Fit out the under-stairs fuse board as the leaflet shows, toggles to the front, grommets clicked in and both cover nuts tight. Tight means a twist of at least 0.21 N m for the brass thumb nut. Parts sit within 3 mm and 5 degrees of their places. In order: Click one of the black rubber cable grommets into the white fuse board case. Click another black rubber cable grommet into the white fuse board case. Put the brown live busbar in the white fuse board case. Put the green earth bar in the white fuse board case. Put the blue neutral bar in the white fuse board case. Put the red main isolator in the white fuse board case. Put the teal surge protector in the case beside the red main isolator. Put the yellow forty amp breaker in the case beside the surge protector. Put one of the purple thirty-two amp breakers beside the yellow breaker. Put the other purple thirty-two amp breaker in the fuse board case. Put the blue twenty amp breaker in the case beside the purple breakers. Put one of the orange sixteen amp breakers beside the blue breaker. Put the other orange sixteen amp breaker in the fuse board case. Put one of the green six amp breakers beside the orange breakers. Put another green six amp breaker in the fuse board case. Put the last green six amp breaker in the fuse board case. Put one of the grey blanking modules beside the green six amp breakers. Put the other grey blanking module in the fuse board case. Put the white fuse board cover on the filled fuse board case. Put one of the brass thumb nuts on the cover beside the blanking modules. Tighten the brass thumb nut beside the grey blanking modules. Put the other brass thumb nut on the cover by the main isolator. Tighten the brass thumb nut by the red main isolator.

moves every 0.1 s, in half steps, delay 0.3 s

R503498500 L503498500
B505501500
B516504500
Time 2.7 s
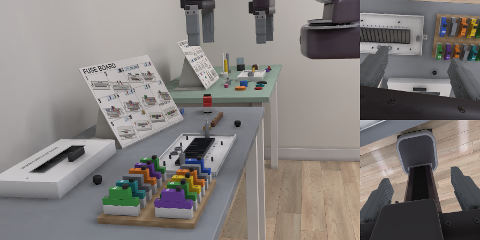C513 R568526617500600500538500593094e608412622 L516520545500600500462500408094e565413541

B531507500
B544510500
R484504503 B552512500
B552512500
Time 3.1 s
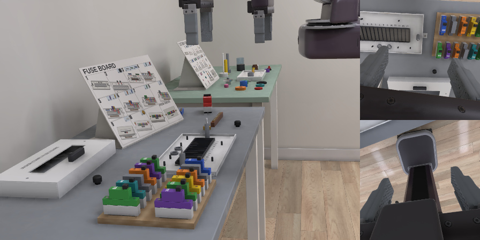C513 R565526618499600500538500593094e605412623 L513519545499600500462500407094e562413541

B547511500
B536508500
B521505500
hold
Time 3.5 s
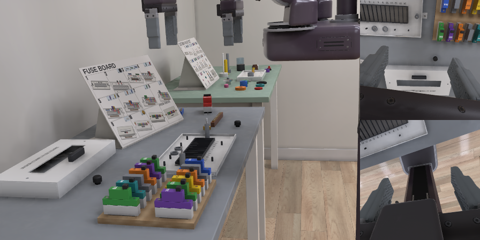C513 R538527622501600500538500593094e580412627 L486520550501600500462500407094e537413545

hold
hold
hold
hold
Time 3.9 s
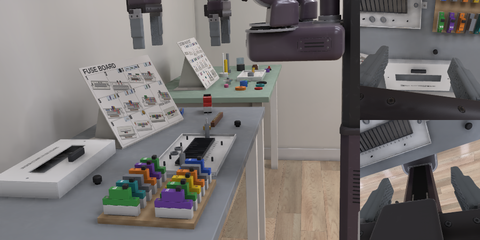C513 R534526623500600500538500593094e575412628 L483520550500600500462500407094e533413546

hold
hold
hold
hold
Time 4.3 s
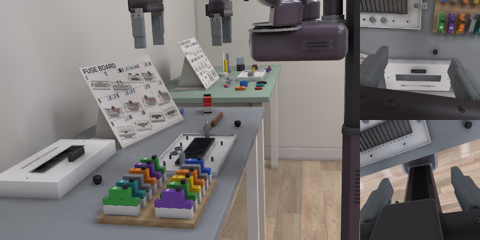C513 R534526623500600500538500592094e575412628 L482520550500600500462500407094e532413546

hold
L493504498500500500460
L485512495500498500460
L471528491500496500460
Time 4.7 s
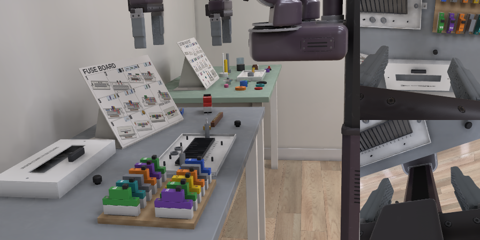C513 R535526623500600500538500593094e575412628 L483520550500600500462500407094e532413546

L460540487500496500487
L450552485500496500500
L443558484500494503500
L439560482500494503500
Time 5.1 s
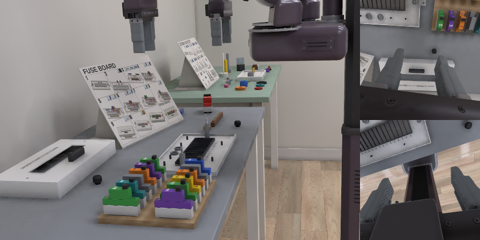C513 R535526623500600500538500593094e575412628 L478524549501600500464500407045e527415546

L439558482500494503500
L442560479500494503500
L446566478498494501500
L450570483498494501500
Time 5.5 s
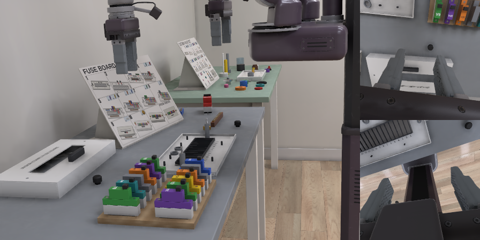C513 R534526623500600500538500593094e575412628 L466536545501600500467501406046e513425544

L450574485500494503500
L455574489500496503500
L462576490500496503500
L471580491
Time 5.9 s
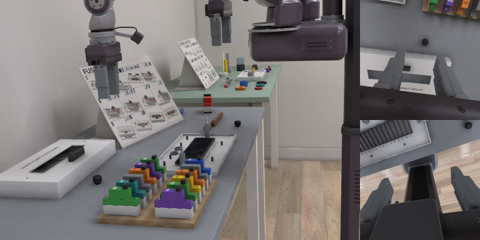C513 R534526623500600500538500593094e575412628 L454551541501600500471500404046e499438542

L476582491500498503500
L482584495500498503500
L486584496
L492578497500498503500
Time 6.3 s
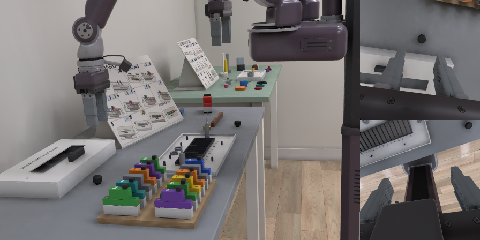C513 R534526623500600500538500593094e575412628 L446568539501600500474501404046e490454541

L493566498
L496548498
L498530501
L501512502
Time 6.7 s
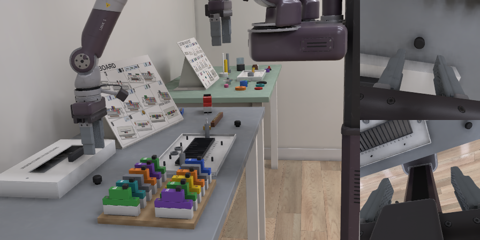C513 R534526623500600500538500593094e575412628 L443585538501600500475501403046e485470540

hold
hold
hold
hold
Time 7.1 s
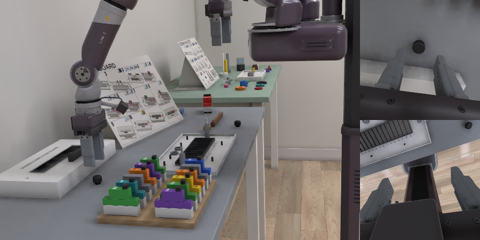C513 R534526623500600500538500593094e575412628 L442591538500600500475500403046e483477540

L501496502
hold
L504496502
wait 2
L501502502
L501508502
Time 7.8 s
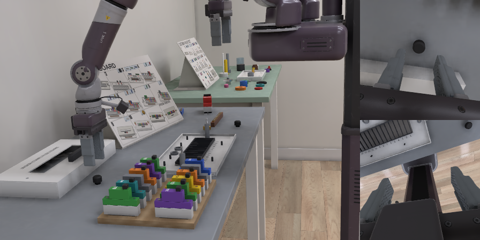C513 R534526623500600500538500593094e575412628 L442591538500600500475500403046e483477540

L501516502
L501526502
L504534502
L504536502
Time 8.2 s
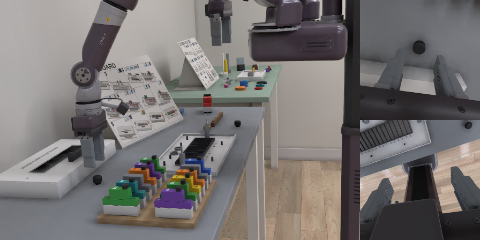C513 R534526623500600500538500593094e575412628 L442592538500600500475500403046e483478540

L504534502497498500500
L501528502
L501520502500500500500
L501510502
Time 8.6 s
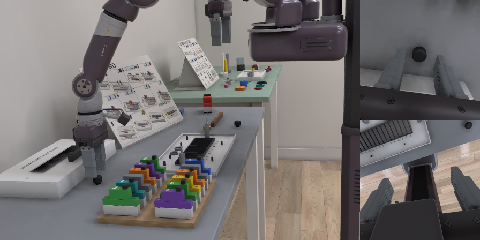C513 R534526623500600500538500593094e575412628 L443600538501600500475500403046e483486540

L503504500
hold
hold
hold
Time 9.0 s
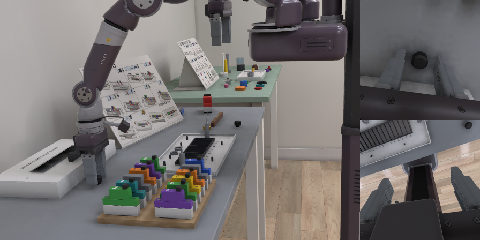C513 R534526623500600500538500593094e575412628 L442604538501600500475500403046e483489540

L501496502500500500460
L501496502500500500460
L503498500500500500468
hold
hold
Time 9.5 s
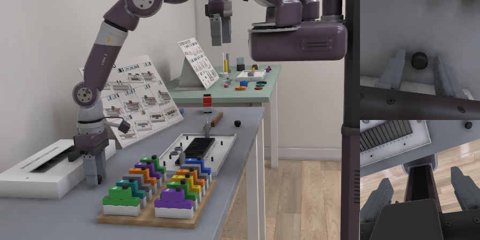C513 R534526623500600500538500593094e575412628 L442604538501600500475500403032e483490540

hold
R505504509500500500460 L501488502
R507510517500498500460 L501476502
R513520533500498500466 L503456500
R518528548500496500500 L504436502
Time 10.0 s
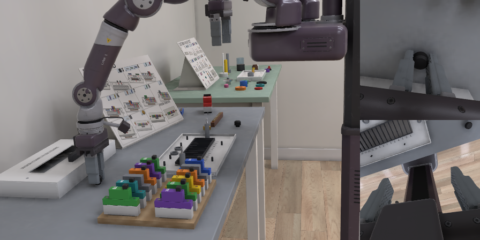C513 R534526623500600500538500593094e575412628 L442604538501600500475500403022e483490540

R523536557500494500500 L511422509500500500500
R527542564501494502500 L521418521
R527544567501494502500 L538436541
R525546568501494502500 L552456556
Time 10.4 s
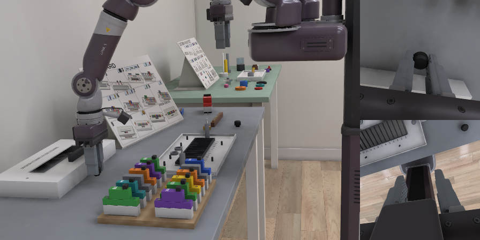C513 R537531630501600500536500593046e571414631 L443594538500600500475500403022e483477540

R524544570 L561478563
R525544571503496500500 L567492567
R525544568503494500500 L567498567
R523548565503494500500 L567500567
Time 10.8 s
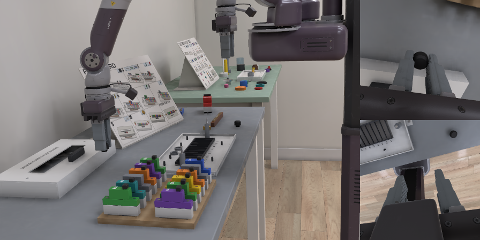C513 R542541644500600499532501595046e564419640 L451582547500600500476500403022e487464547

R520552559501494502500 L567500567
R518558554501494502500e481552557 L568500565e509494532
R515564548 L568500565
R515570538501498502500e463564564 L567498564
